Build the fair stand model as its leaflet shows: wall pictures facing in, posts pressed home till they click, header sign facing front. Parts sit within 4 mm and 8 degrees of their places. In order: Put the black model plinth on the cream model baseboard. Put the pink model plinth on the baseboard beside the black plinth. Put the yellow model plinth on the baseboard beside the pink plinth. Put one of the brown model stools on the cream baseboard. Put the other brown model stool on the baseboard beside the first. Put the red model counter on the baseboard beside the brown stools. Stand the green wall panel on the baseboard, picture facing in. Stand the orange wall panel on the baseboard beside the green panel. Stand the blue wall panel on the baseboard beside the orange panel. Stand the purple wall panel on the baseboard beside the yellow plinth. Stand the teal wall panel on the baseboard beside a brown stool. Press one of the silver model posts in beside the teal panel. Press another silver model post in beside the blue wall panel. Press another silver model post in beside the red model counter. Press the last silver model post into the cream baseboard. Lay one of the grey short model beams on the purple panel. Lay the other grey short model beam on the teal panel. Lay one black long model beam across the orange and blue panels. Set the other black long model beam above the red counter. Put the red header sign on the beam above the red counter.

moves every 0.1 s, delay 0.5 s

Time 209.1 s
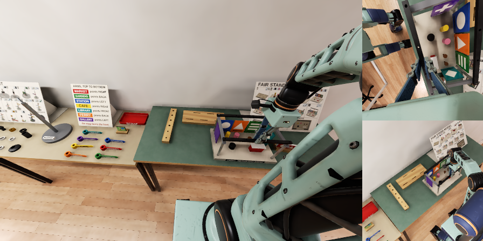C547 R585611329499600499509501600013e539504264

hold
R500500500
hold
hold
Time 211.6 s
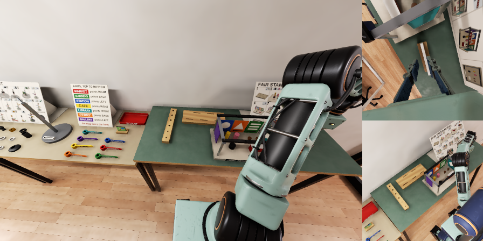C547 R650629340498600499523501597028e570532311

R499500500
R500502500
R501511500
R501520500
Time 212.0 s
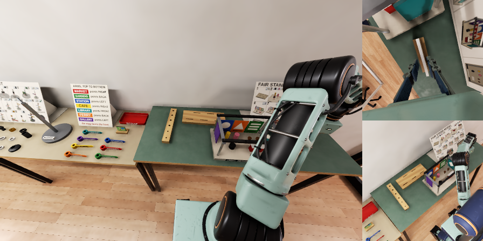C547 R653635341499600500524500597028e575536313

R501522500499501500500
R502518500
R501510501500500500500
R500503500
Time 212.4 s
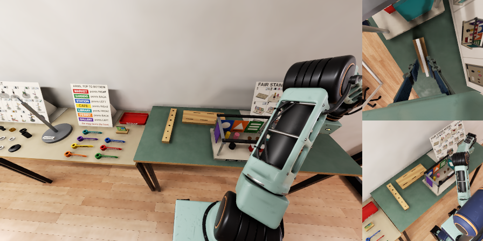C547 R653637341500600500524500597028e575537314

R500500500
hold
R500500500500500500472
hold
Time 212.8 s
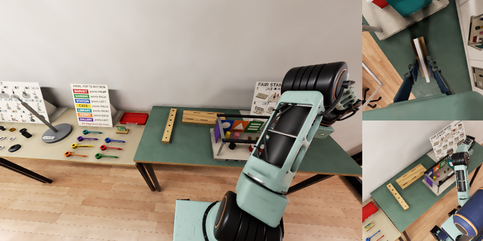C547 R654644341499600499525501597028e577540315

hold
hold
hold
hold
R500499500
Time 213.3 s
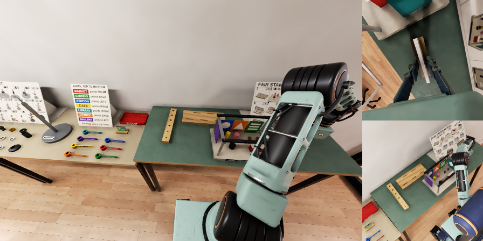C547 R654645341499600500524501597025e577540315

R500494501
R500488501
R500485500
R500485499
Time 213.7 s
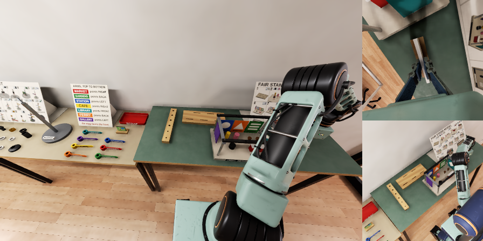C547 R654645341499600500524501597009e577540315

R500491499
R500497500
hold
hold
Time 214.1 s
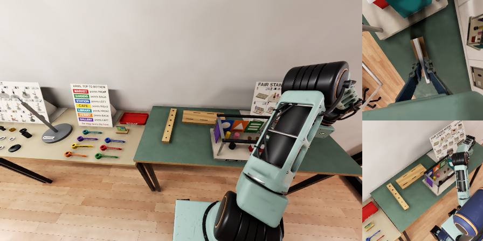C547 R654642341499600500524501597009e576539315

R500491500
R500481499
R498469498500499500500
R494462497500498501500
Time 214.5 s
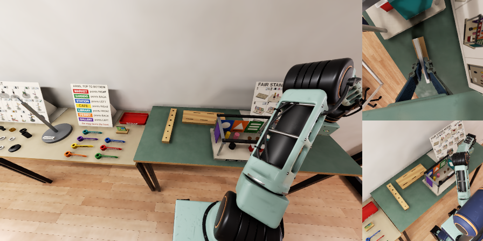C547 R654638341499600500524500597009e576538314

R488453498500498500500
R481448497500498500500
R470451496499497500500
R460458494499497501500
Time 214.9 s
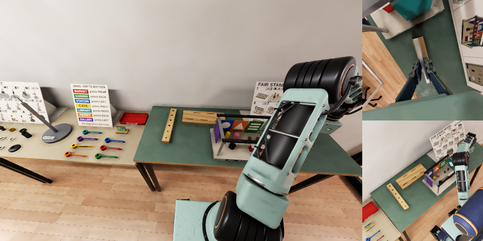C547 R654634341500600500524500597009e575536313

R452465495500497501500e462472477
R447471495500497501500
R443478495499496501500
R441484494499496501500
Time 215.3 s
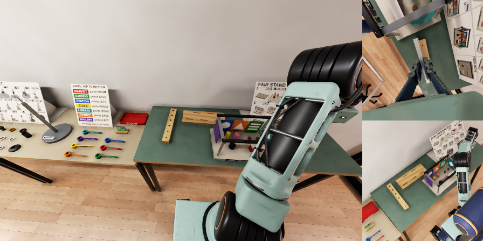C547 R649615340500600500521500598009e568527307

R441491491499497501500
R441498487499498501500
R445504485499498501500
R450508486499497502500
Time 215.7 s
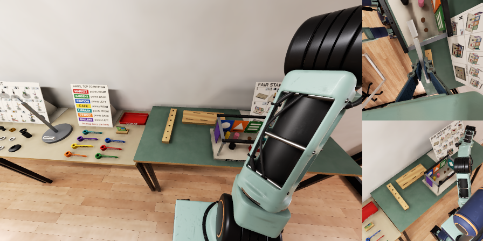C547 R629599338500600501517499599009e552515296

R461513489
R473517492500499501500
R486518496
R495516499
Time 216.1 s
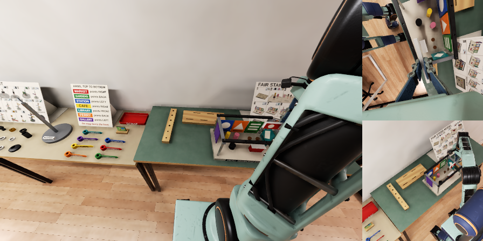C547 R603594334501600500512500599009e540506275

R499510500
hold
R500500500
hold
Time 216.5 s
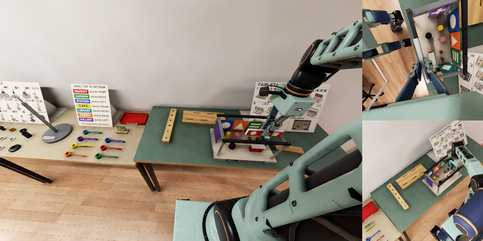C547 R586600330500600500509500600009e540504259

hold
R501501499
R501502498
R501502499
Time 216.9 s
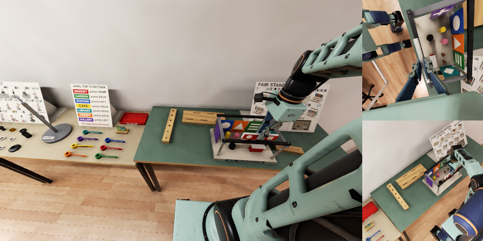C547 R585604329499600500509500600009e540504260

R501503500
R500505500
R500506499
R500504499
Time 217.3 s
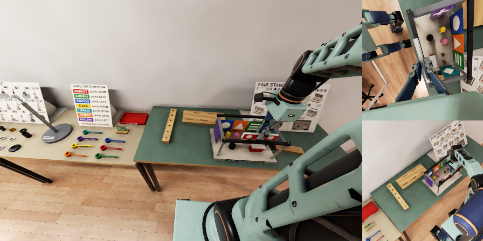C547 R585604329499600500509500600009e540504260

hold
hold
hold
R500503500
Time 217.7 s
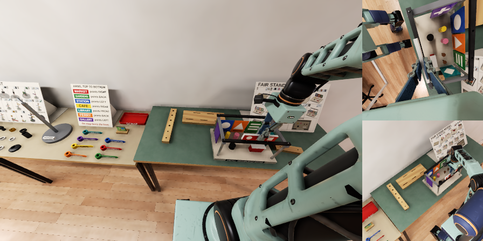C547 R585606329499600500509500600009e540504261

R500506500
R500505500
R500502500500500500516
hold
hold
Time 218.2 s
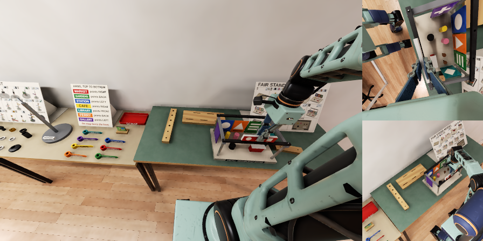C547 R585607329499600500509500600009e540504261

hold
hold
hold
R501492500
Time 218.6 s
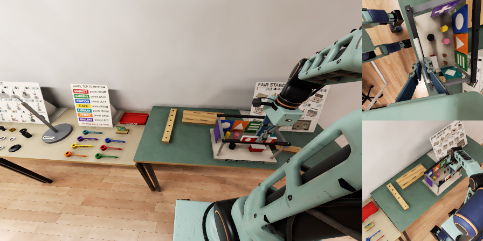C547 R585609329499600500509500600016e540504262

R501483500500500500540
R501474499500500500540
R500468497500500500540
R498462488500500500540
R497460478500500500535
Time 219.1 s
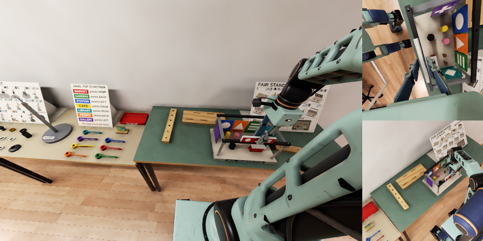C547 R585609329499600500509500600025e540504262

R498465470
R499475467
R499490468
R499502471
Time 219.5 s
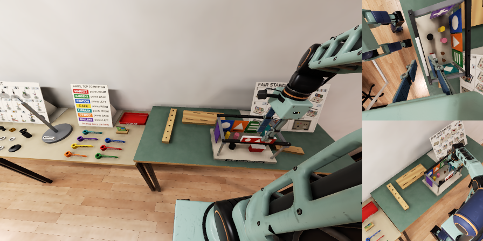C547 R585598328499600500509500600045e540504256

R499509479e503506481
R499512487
R499509495
hold
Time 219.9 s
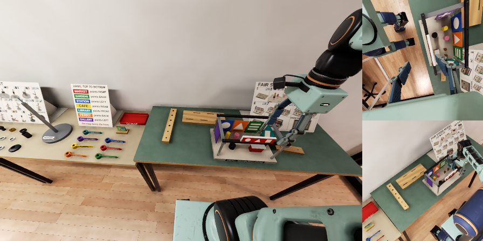C547 R584584317500600501509499600080e541506239

R500500500
hold
hold
hold
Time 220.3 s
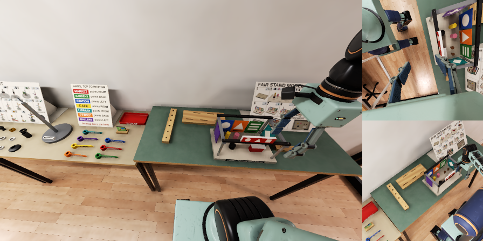C547 R584586307499600501509499600080e542508230

hold
hold
hold
hold
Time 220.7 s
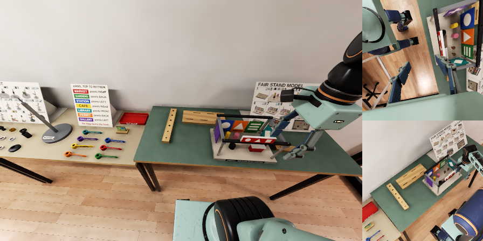C547 R584587307499600500509500600080e542508230

hold
hold
hold
hold
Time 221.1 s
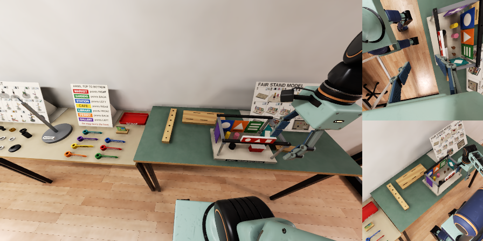C547 R584587307499600500509500600080e542508230

hold
hold
hold
hold
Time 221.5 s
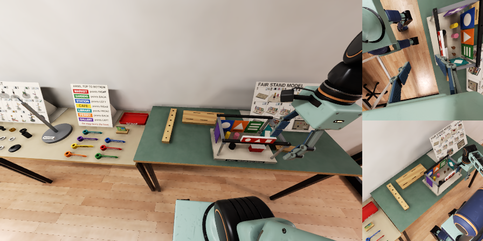C547 R584587307499600500509500600080e542508230

done
